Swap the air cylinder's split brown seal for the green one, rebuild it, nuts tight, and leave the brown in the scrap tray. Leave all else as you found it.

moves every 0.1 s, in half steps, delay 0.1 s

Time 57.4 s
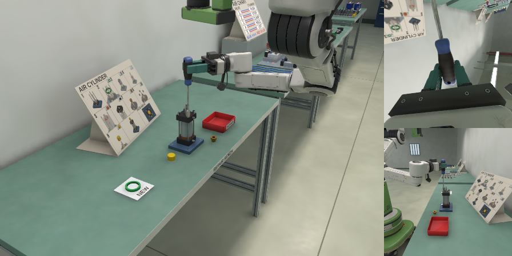C527 R489587539410500457543500410033e596583501

R501498502502512499500
hold
hold
hold
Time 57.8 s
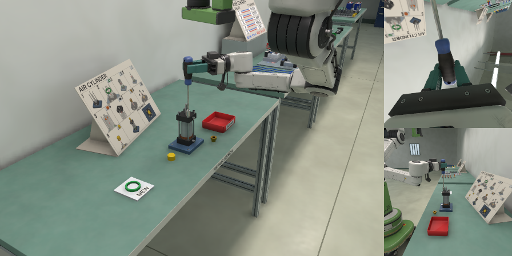C527 R489587539408500460540500408033e597584499

hold
R500498500
R500494500
R502488499
R502484499
R502484499
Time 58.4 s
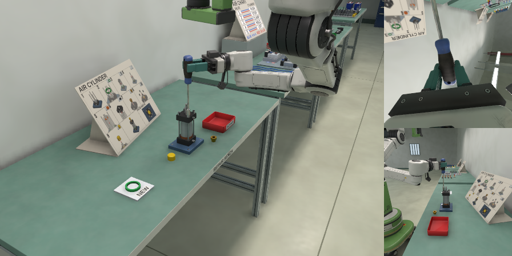C527 R489585539408500460540501408033e598583499

R500484500
R500486500498502501500
R497486499501512502500
R496488500504522503500
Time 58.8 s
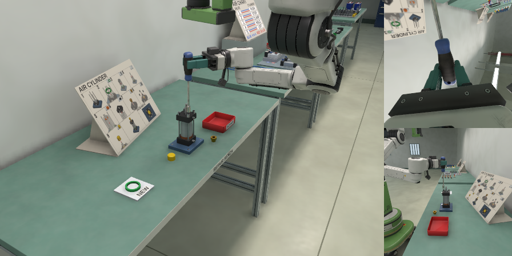C527 R489582539407500463537501407033e599582499

R495492498505530504500
R492496498505536504500
R491500496505538502500
R491500496507538501500
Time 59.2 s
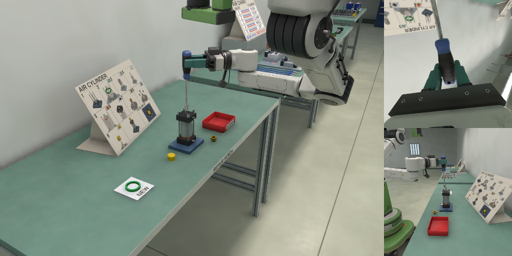C527 R487582539401499483517505401033e604587491

R489500497508538502500
R486502496505538502500
R485502497505538502500
R485500497507538501500
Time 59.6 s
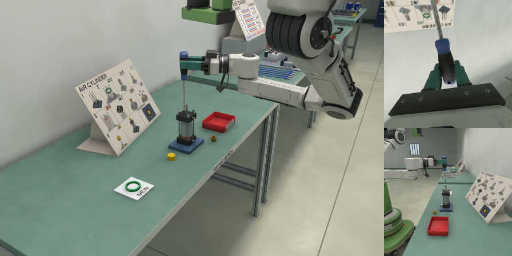C527 R485582538401499511489509401033e607594481

R483500498507536501500
R483502498506536499500
R481502499506536499500
R479500500506538499500
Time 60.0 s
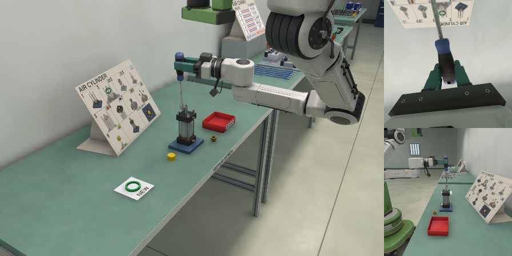C527 R481582538407498536464514408033e608596477

R479500502506538499500e493464556
R479502502506536499500e479470559
R480502504505536497500
R480502504505538497500
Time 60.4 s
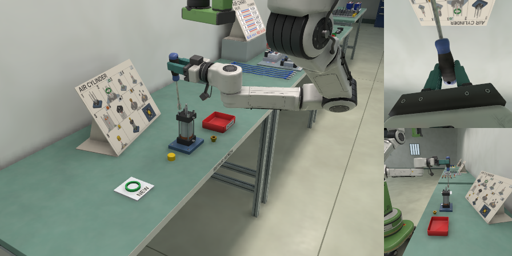C527 R477583538419496559441519421033e606591486

R482508505505532497500
R486512503504522498500
R494508501
R498504501500504500500
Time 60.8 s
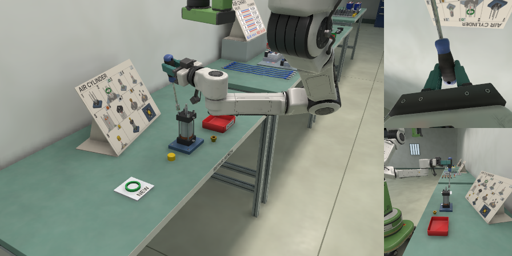C527 R473585539432495574428522435033e596595490

hold
hold
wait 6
R502502499
R501506497
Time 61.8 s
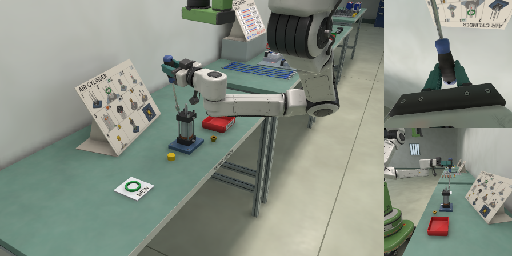C527 R473585539433496574427522435033e595596490

R501508497
R500506500
R504504503
R505500504
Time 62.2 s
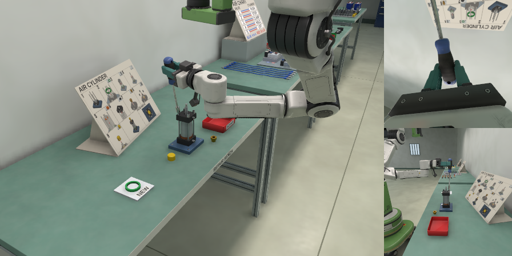C527 R473587538433496574427522435033e595596489

R506500506
R506498508
R511498512496498502500
R516498517491494505500e522484502
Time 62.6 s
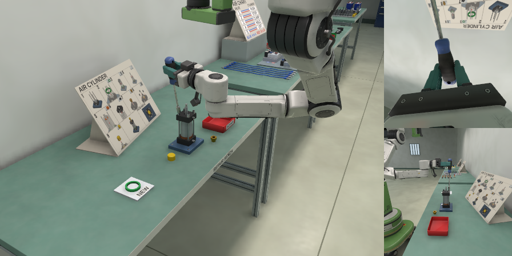C527 R474587540433496574427521435033e596596488

R518498520490492507500e527482499
R519498524489490508500e527484495
R518498522489488506500
R515500519489484506500
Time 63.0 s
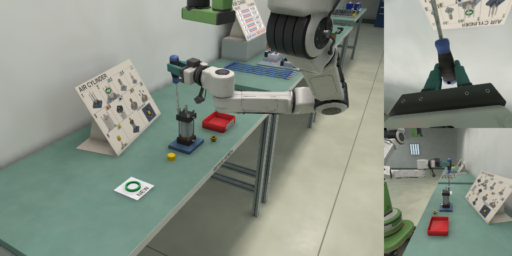C527 R478586544428498569431509428033e601593488

R510500515493480504500
R508502511495478503500
R506502506496478502500
R503502505498480501500
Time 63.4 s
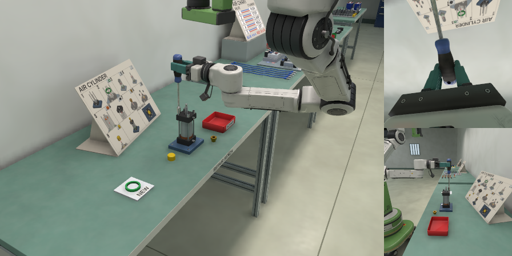C527 R480587547419499558442501419033e605593485

R501502502500486500500
hold
hold
R500502500501496497500
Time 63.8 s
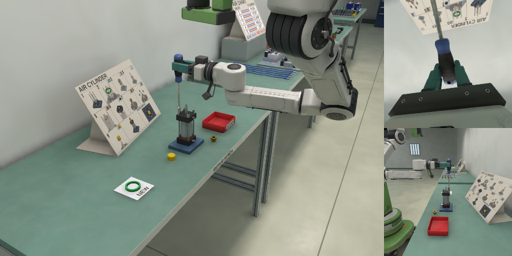C527 R480587547415499553447500415033e605595482

hold
hold
hold
R497504499501482497500
R496504497501468497500
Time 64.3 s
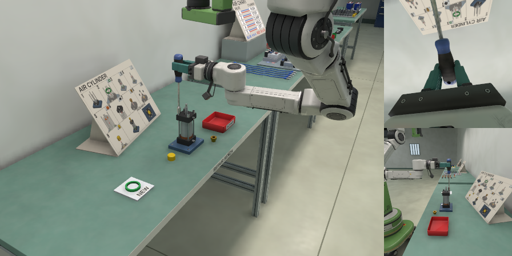C527 R480587547415499553447500415033e605595482

R497506495501462497500
R499506494501462497500
R499506494501462497500
R497506495501462497500e480500522
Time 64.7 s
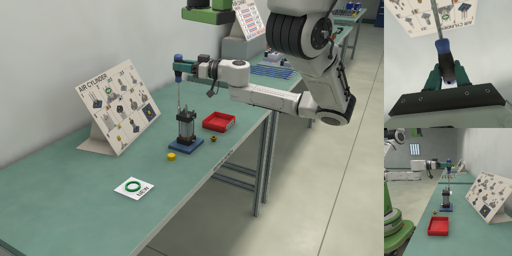C527 R480586546404499529471500404033e601599480

R497506495501462497500
R500506496501462497500
R500506496502462499500
R500500496502464499500
